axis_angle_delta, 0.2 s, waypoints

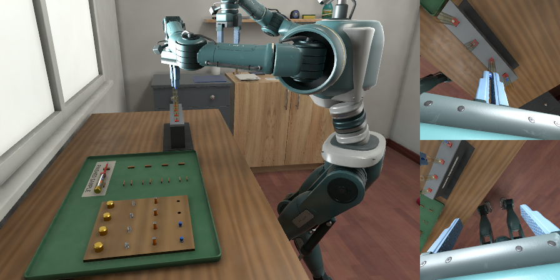R 417 -3 331, 0 0 -100, 0 -100 0, 110. L 561 149 204, 0 0 -100, 97 -26 0, 6. Base. Camera -187 1048 442, 51 -77 -38, -84 -55 0

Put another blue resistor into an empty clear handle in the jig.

right position: 0.0 0.0 0.0
left position: 0.3 -0.2 -0.7; rotation: -0.91 -0.40 0.10 0.6; gripper: 0.0
base: 0.0 0.0 0.0
